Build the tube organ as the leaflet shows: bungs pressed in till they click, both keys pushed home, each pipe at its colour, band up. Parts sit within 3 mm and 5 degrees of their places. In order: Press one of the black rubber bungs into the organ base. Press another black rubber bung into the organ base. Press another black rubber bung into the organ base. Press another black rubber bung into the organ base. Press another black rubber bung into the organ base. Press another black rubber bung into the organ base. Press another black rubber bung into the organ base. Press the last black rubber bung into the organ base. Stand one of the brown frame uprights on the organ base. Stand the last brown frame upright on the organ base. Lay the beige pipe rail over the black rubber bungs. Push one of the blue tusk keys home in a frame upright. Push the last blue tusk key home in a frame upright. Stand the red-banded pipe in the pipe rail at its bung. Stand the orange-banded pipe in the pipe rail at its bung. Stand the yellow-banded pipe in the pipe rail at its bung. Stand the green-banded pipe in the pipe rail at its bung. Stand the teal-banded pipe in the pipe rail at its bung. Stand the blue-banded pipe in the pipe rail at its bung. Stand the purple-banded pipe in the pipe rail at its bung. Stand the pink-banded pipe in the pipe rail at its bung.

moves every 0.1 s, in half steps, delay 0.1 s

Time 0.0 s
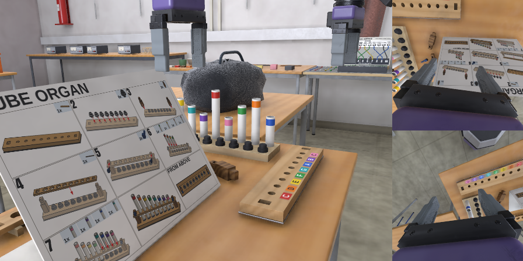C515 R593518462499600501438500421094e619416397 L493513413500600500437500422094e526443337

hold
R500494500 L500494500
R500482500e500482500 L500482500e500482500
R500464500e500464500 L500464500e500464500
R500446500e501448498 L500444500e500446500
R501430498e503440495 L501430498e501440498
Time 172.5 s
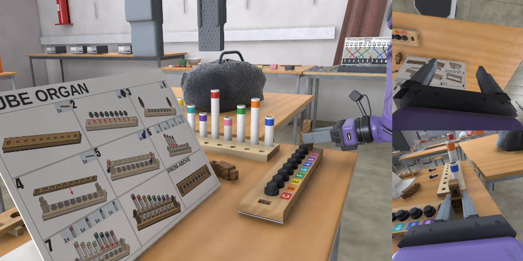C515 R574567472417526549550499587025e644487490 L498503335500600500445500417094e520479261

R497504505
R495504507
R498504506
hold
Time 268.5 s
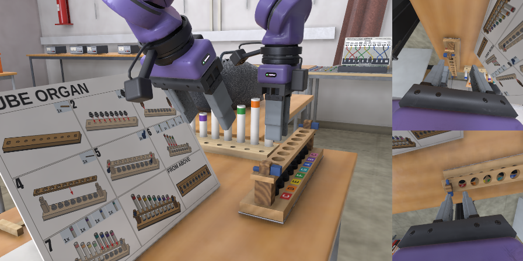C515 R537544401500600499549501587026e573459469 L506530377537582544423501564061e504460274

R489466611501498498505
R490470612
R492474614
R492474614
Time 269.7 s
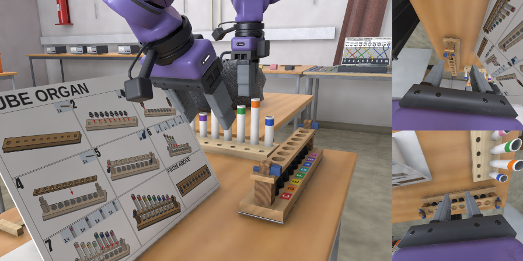C515 R531533454501600499549500587035e602450488 L506530377537582544423501564061e504460274

R469500612500498500505
R466498613
R466498613
R464496611502500501500
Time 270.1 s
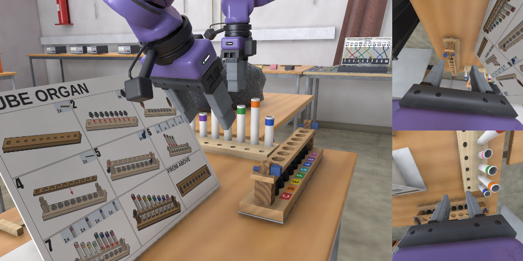C515 R526533471501600499548500588040e604451489 L506530377537582544423501564061e504460274

R464496611
R464496609
R464496609502500501505
R467494608
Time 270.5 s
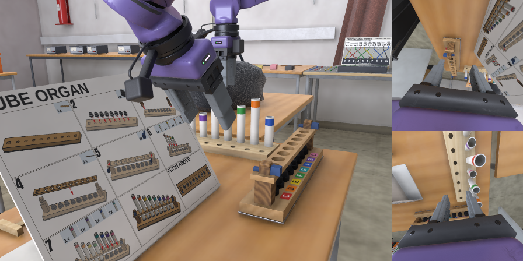C515 R520533487501600499548500588040e601453488 L506530377537582544423500564061e504460274

R472498604
R475504592502500501497
R481516570
R488526543
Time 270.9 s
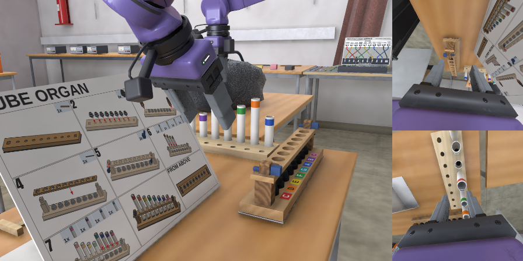C515 R516533503501600499548500588042e596455486 L506530377537582544423501564061e504460274

R494528520
hold
hold
hold
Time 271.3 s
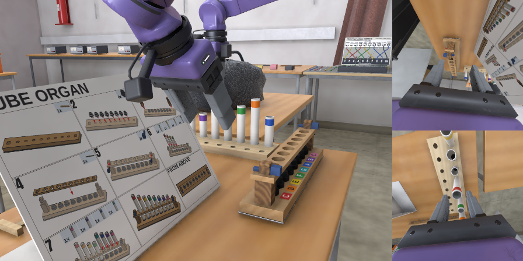C515 R515536507501600500548500588042e593458485 L506530377537582544423501564061e504460274

R500500500
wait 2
R500504500
R498508499
R498514499498502499500
R497520498
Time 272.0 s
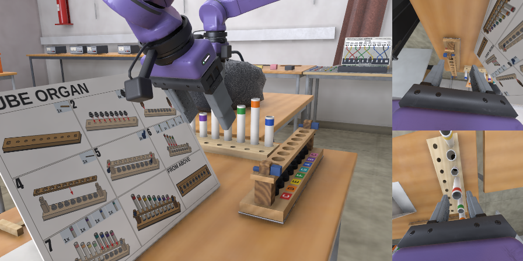C515 R515537507501600500548500588042e593459485 L506530377537582544423501564061e504460274

R498528496
R498532496
R498532499
R500528500
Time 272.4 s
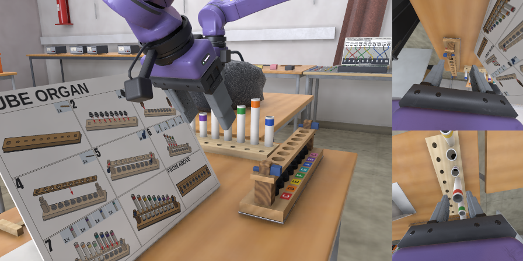C515 R514541506501600499549500587042e591461485 L506530377537582544423501564061e504460274

R501524498
R501518498
hold
R500506500
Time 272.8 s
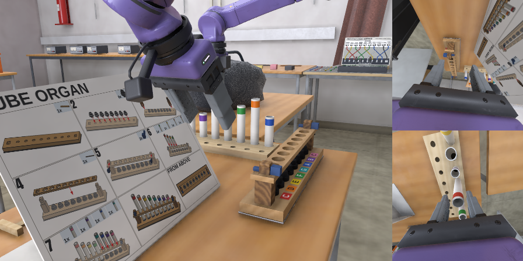C515 R514545506501600499549500587042e591463484 L506530377537582544423501564061e504460274

hold
R500502500500500500460
R500500500500500500460
R500500500500500500473
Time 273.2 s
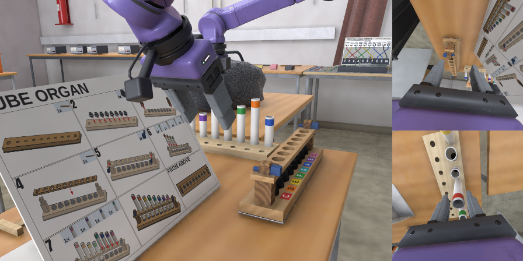C515 R514545506501600499549500587024e591463484 L506530377537582544423501564061e504460274

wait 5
R500492500
R500482500
R503466499
R502454497
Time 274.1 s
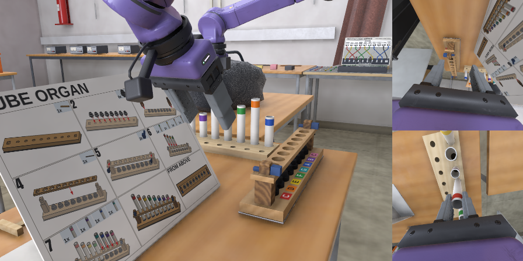C515 R514545506501600499549500587024e591463484 L506530377537582544423501564061e504460274

R502444487500502500500
R499440473500506500500
R495440448500512500500
R493446425500520500500
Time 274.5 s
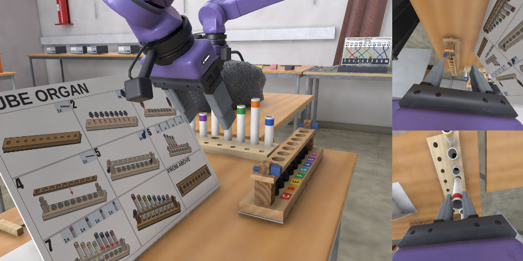C515 R514537505501600499549500587024e593459485 L506530377537582544423501564061e504460274

R496452407500524500500
R498458401500528500500
R506462397500530500500
R512466394500534500500
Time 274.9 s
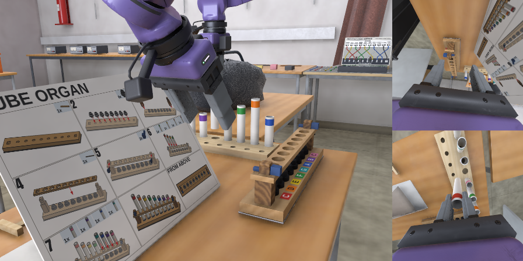C515 R514529493500600500559500581024e595453485 L506530377537582544423501564061e504460274

R519470392500538500500
R526474389497542501500
R531478388498544499500
R535478390498546499500
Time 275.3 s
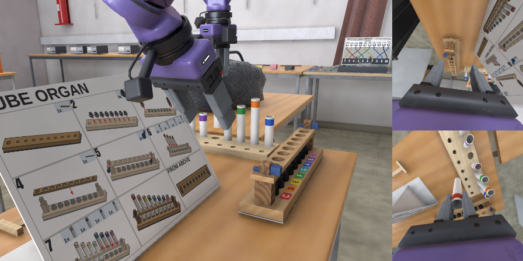C515 R516525477500600500573500568024e597449486 L506530377537582544423501564061e504460274

R536480391498546499500
R535478390498546499500
R533478389500546500500
R531478388500546500500
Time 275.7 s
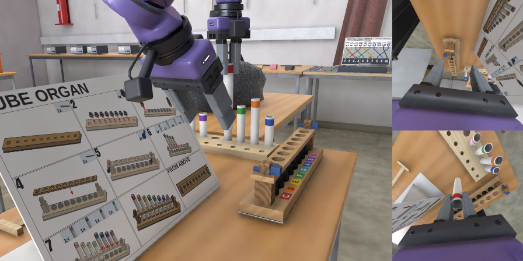C515 R521522460500600499587500549024e599446486 L506530377537582544423501564061e504460274

R530478390500546500500
R529478391498548499500
R531480392498548499500
R533484392498546499500
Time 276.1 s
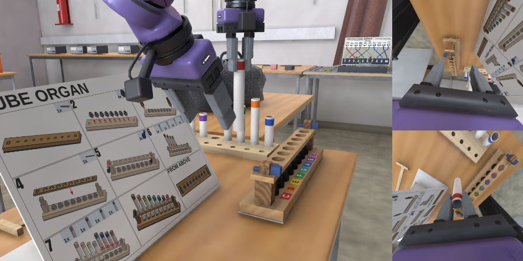C515 R526518443500600500597500526024e597444484 L506530377537582544423501564061e504460274

R535490393498544499500
R536498391498544499500
R532502391499544502500
R529506391499542502500
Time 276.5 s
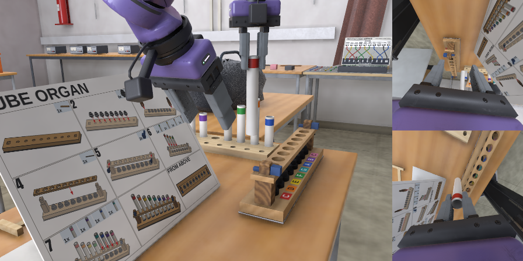C515 R531516427500600499600500502024e592443481 L506530377537582544423501564061e504460274

R524508398499540502500
R522510408498536499500
R518518428498528499500
R513526446498520499500
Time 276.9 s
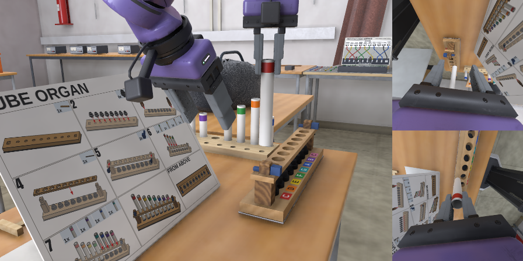C515 R536517411499600499598501480024e585444476 L506530377537582544423501564061e504460274

R509532470
R506532485
R505524496
R503514499
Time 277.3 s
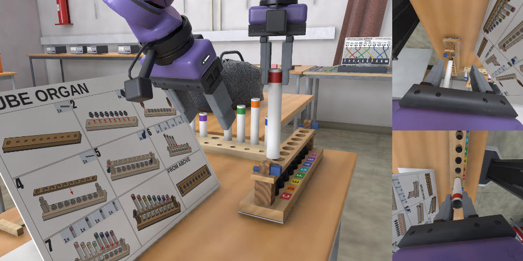C515 R537522404500600499596500472024e580447473 L506530377537582544423501564061e504460274

hold
hold
hold
hold
R499502502
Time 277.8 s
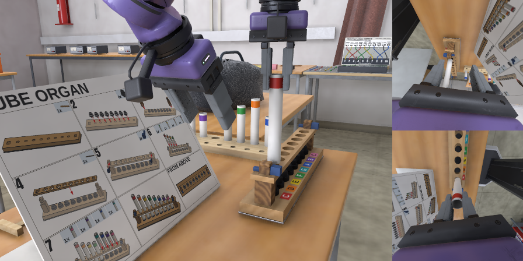C515 R538523404500600499596500472024e580448473 L506530377537582544423501564061e504460274

R496502502
R496506502
R497508501
R500510500
R500508500
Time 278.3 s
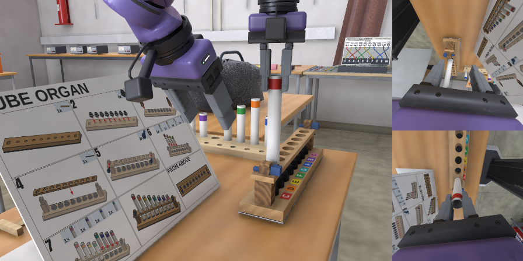C515 R537524404500600499596500472024e580448473 L506530377537582544423501564061e504460274

R499508502
R499508502
R499510502
R500512500
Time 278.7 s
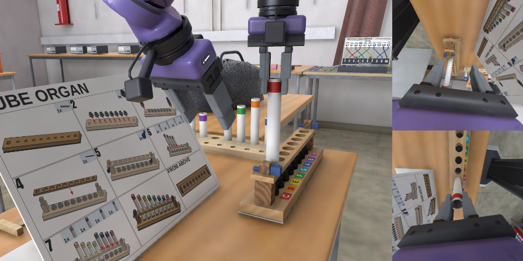C515 R537525404500600499596500472024e579449473 L506530377537582544423501564061e504460274

R500514500
R500514500
R500516500
R500516500
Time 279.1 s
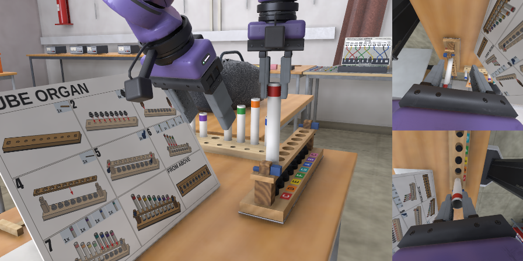C515 R537527404500600499596500472024e579450473 L506530377537582544423501564061e504460274

R500516500
R501516498
R501516498
R499516497
